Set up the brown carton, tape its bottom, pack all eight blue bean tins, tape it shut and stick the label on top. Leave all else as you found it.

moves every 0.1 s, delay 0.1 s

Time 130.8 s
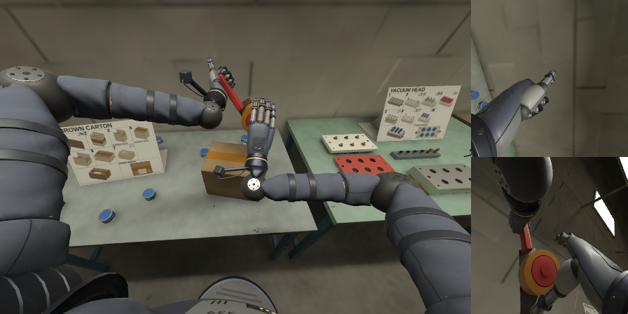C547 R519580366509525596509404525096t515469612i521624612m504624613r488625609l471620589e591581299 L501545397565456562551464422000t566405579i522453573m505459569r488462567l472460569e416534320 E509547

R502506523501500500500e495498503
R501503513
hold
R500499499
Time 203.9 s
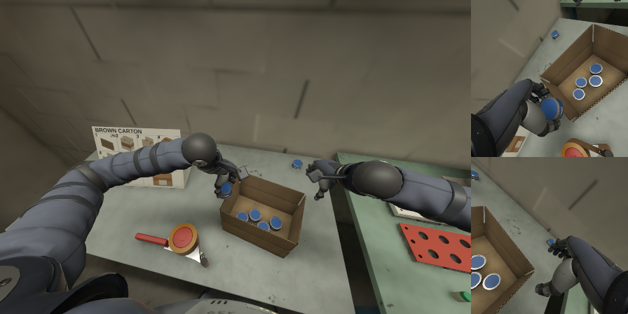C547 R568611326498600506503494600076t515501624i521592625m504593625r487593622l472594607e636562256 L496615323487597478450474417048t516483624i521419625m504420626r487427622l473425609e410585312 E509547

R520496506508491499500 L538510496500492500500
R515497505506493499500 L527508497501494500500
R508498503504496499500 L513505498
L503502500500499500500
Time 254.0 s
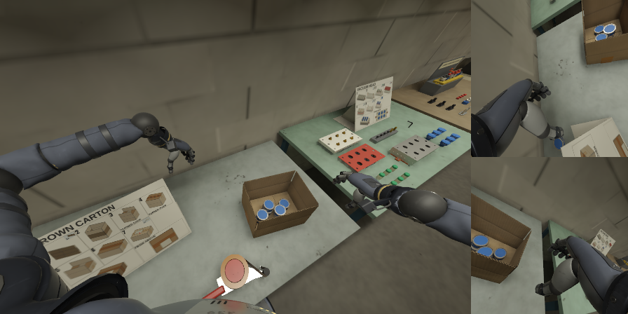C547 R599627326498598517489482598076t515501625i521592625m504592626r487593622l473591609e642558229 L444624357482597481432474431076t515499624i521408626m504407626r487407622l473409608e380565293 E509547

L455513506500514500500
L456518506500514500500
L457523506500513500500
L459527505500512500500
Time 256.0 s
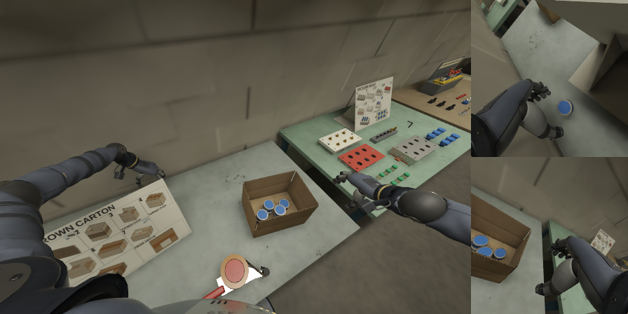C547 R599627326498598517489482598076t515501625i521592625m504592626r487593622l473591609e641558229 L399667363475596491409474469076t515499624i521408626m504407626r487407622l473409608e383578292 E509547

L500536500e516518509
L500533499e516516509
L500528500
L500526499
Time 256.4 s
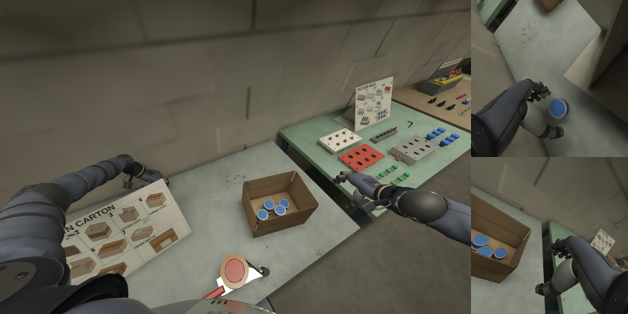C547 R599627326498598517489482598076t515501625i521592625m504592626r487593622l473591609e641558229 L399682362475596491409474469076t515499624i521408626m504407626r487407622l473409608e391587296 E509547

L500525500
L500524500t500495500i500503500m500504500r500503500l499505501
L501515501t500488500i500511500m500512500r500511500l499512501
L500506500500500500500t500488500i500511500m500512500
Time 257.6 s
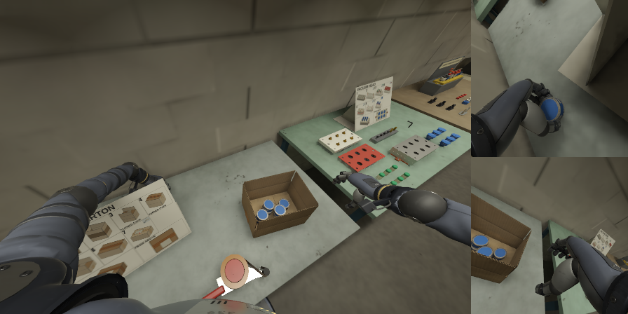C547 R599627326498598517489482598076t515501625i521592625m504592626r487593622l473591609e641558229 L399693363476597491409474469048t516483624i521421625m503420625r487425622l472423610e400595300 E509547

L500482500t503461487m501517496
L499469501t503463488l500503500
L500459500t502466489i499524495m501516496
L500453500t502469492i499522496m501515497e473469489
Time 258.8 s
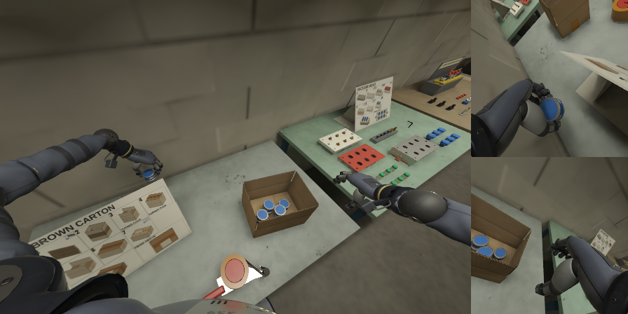C547 R599627326498598517489483598076t515501625i521592625m504592626r487593622l473591609e641558229 L406643361481598494409480464048t515484624i522421625m504421626r487429622l472427610e377569286 E509547

L529460496503495492500t502469492i499519496
L529460496503494492500
L530463495503494492500
L533470494504494492500
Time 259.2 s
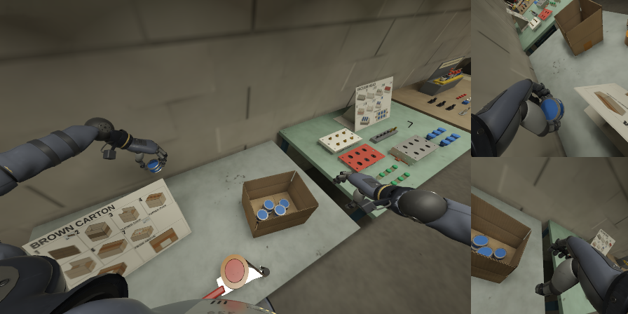C547 R599627326498598517489483598076t515501625i521592625m504592626r487593622l473591609e641558229 L419626360493600497411493456048t515484624i522421625m504421626r487429622l472427610e373564281 E509547

L536479494504493491500
L541491493505493490500
L542501493506492490500t503470493
L536506493505493491500
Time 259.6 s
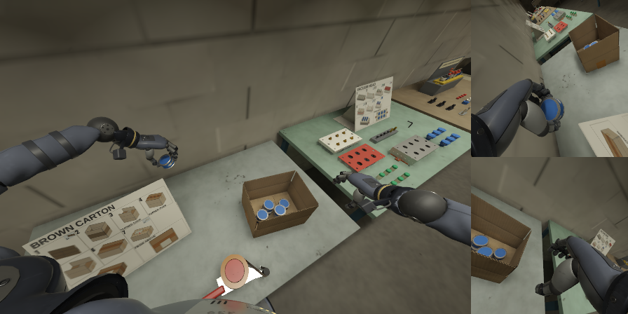C547 R599627326498598517489483598076t515501625i521592625m504592626r487593622l473591609e641558229 L436619357506600504416508447048t515484624i522421625m504421626r487429622l472427610e372562278 E509547

L527505495504495493500e499499499
L514503497t503471493i498518497
hold
L500500500500500499500
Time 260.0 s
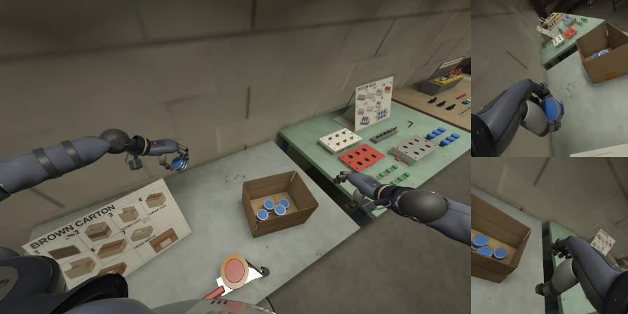C547 R599627326498598517489483598076t515501625i521592625m504592626r487593622l473591609e641558229 L446620356513599510420517442048t516484624i521421625m504421626r487429622l472427610e371562277 E509547

Lt502472493i499517497
Lt501472493m501512497
R500499500 L500499500
R500491500 L500494500
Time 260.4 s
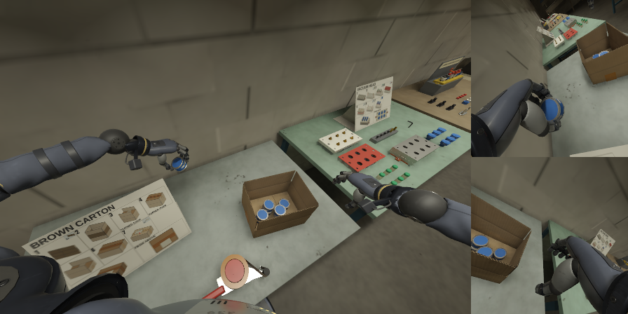C547 R599627326498598517489483598076t515501625i521592625m504592626r487593622l473591609e641558229 L446620356514598510420517442048t516484624i521421625m504421626r487429622l472427610e372562277 E509547

R500483500 L500489500
R500480499 L500486499
R499481499 L500487499
R500487500 L500492499
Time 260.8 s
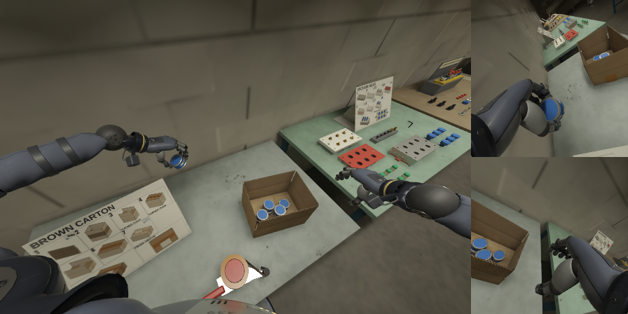C547 R599620326498598517489482598076t515501625i521592625m504592626r487593622l473591609e641556227 L446616356514598510420517442048t516484624i521421625m504421626r487429622l472427610e371561277 E509547

L500497500
hold
hold
hold
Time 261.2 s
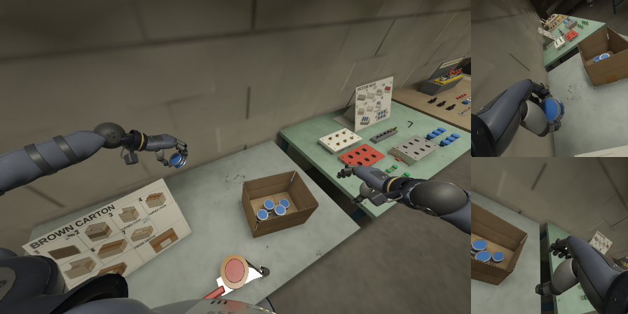C547 R599618326498598517489482598076t515501625i521592625m504592626r487593622l473591609e641556226 L446615356514599510420517442048t516484624i521421625m504421626r487429622l472427610e371561276 E509547

B499500504
B498500512
B497500521
B495500530
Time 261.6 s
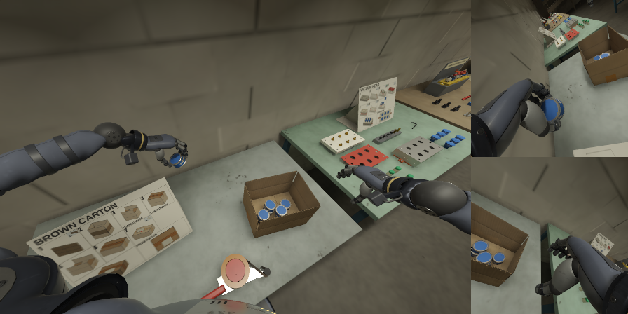C547 R599618326498598517489482598076t515501625i521592625m504592626r487593622l473591609e641556225 L446615356514599510420517442048t516484624i521421625m504421626r487429622l472427610e371561278 E509547

R498500500 L498500499 B493500538
B492500545
B491500552
B490499559
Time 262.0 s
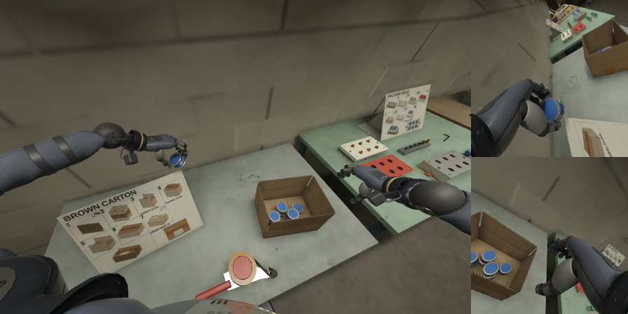C547 R598618327498598517489482598076t515501625i521592625m504592626r487593622l473591609e641556227 L446615355514599510420517442048t516484624i521421625m504421626r487429622l472427610e371561276 E509547

R500499500 B489499565
R499499500 L499500500 B488499570
Lt500472493 B487499574
L499499499 B487499578
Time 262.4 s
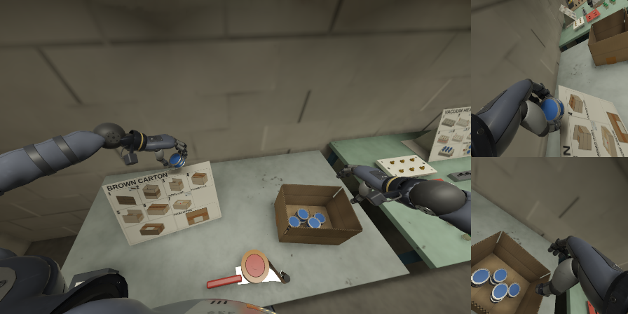C547 R598618327498598517489483598076t515501625i521592625m504592626r487593622l473591609e642556223 L446615356514599509420517442048t516484624i521421625m504421626r487429622l472427610e373561280 E509547

B486499580
R500500500 L500499499 B486499582
B486499583
B486499583
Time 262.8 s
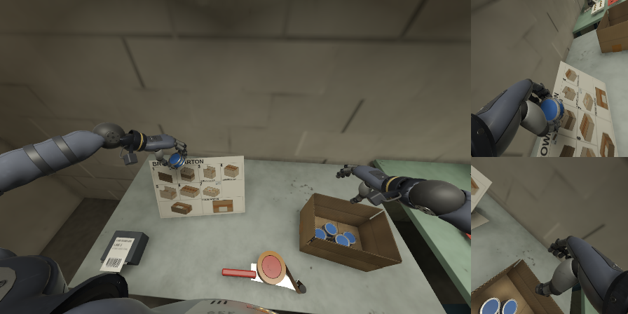C547 R598618327498598517489483598076t515501625i521592625m504592626r487593622l473591609e642556223 L446615355514598510420517442048t515484624i521421625m504421626r487429622l472427610e373560281 E509547

B485499582
B486499581
B486499579
B487499575
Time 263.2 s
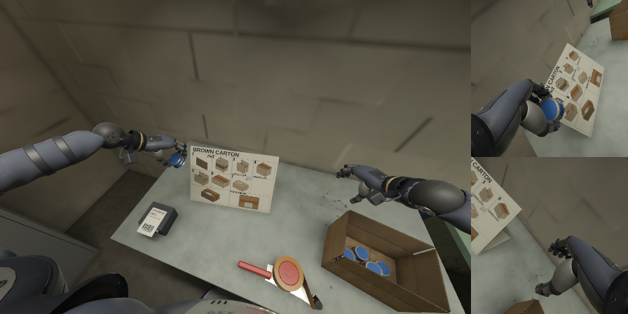C547 R598618327498598517489483598076t515501625i521592625m504592626r487593622l473591609e642556224 L446615355514598510420517442048t515484624i521421625m504421626r487429622l472427610e373560281 E509547

B488499570
B489499565
B490499559
R501500499 B491499552
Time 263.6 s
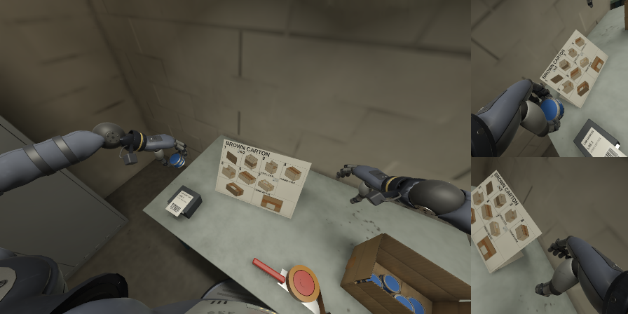C547 R598618327498598517489483598076t515501625i521592625m504592626r487593622l473591609e642556224 L446615355514598510420517442048t515484624i521421625m504421626r487429622l472427610e372560279 E509547

B492499545
L501500500 B493499538
L502500500 B495500530
B496500521
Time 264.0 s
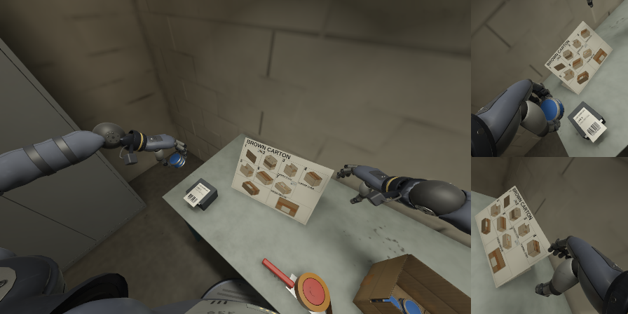C547 R598618327498598517489483598076t515501625i521592625m504592626r487593622l473591609e642556226 L446615356514598510420517442048t515484624i521421625m504421626r487429622l472427610e372560278 E509547

R502500500 B498500513
R502500499 L502499501 B499500506
L501499501 B495500501
B488500500
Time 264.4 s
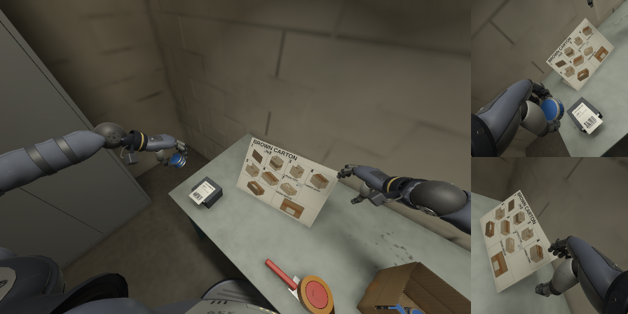C547 R599618326498598517489483598076t515501625i521592625m504592626r487593622l473591609e642556226 L446615356514598510420517442048t515484624i521421625m504421626r487429622l472427610e371561276 E509547

Lt502472493m501513496 B480500500
R499498496500500500500 B472500501
L499498496501500500500 B464500501
B457500501
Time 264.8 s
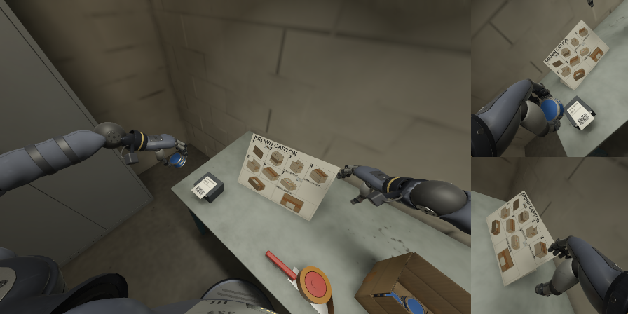C547 R598618326498599517489483598076t515501625i521592625m504592626r487593622l473591609e642556228 L446615356514599509420517442048t515484624i521421625m504421625r487429622l472427610e371561278 E509547

B451500502
B446500502
Lt503471493i499518497 B441500503
B436500504
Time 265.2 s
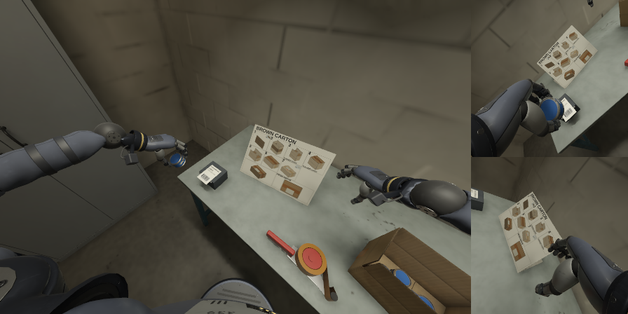C547 R598618326498599517489483598076t515501625i521592625m504592626r487593622l473591609e642556229 L446615356514598510420517442048t515484624i521421625m504421625r487429622l472427610e372561279 E509547

B432499504
B430499504
B429500502
B428500502
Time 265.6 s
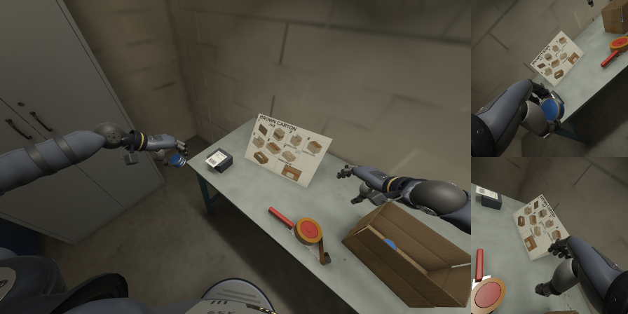C547 R599618326498599517489483598076t515501625i521592625m504592626r487593622l473591609e642556230 L446615356514598510420517442048t516484624i521421625m504421625r487429622l472427610e372561280 E509547

B429500504
B430499504
B432500503
B435500503
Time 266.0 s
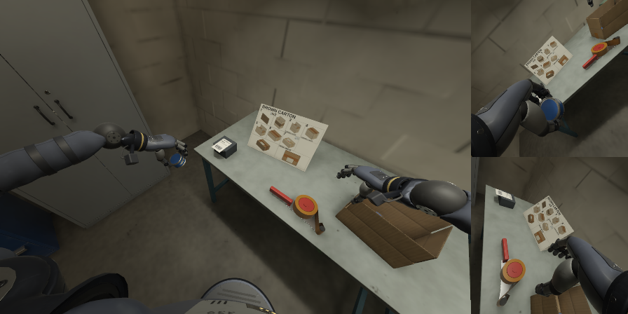C547 R598618326498599517489483598076t515501625i521592625m504592626r487593622l473591609e642556230 L446615356514598510420517442048t516484624i521421625m504421625r487429622l472427610e372561281 E509547

B439500503
L501500501t501471493 B444500504
B450500503
B456500503
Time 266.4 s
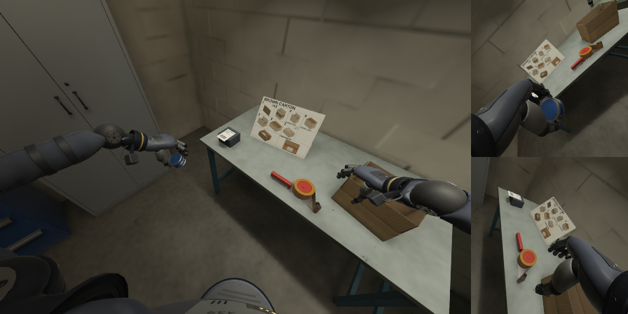C547 R599618327498598517489483598076t515501625i521592625m504592626r487593622l473591609e642556230 L446615356514598510420518442048t516484624i521421625m504421625r487429622l472427610e372561280 E509547

B463500502
B470500501
B478500501
B486500501
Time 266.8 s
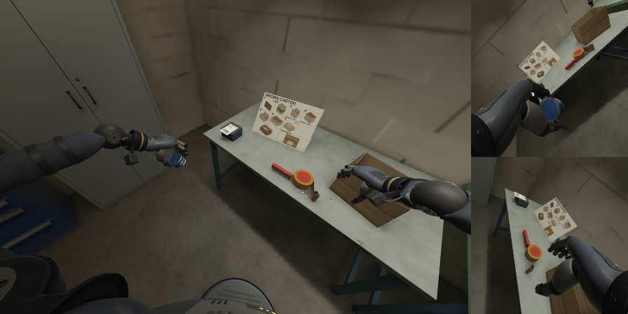C547 R599618327498598517489483598076t515501625i521592625m504592626r487593622l473591609e642556228 L446615356514598510420518442048t516484624i521421625m504421625r487429622l472427610e372561278 E509547

hold
B501500496
B508500488
B515499478
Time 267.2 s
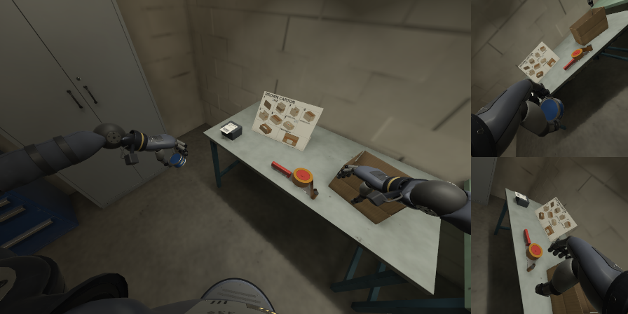C547 R599618326498599517489483598076t515501625i521592625m504592626r487593622l473591609e642556227 L446615356514598510420518442048t516484624i521421625m504421625r487429622l472427610e371561276 E509547

R502501501 L502500501 B521499468
B526499460
L502500502 B531499452
R501501500500501500500 B536498444
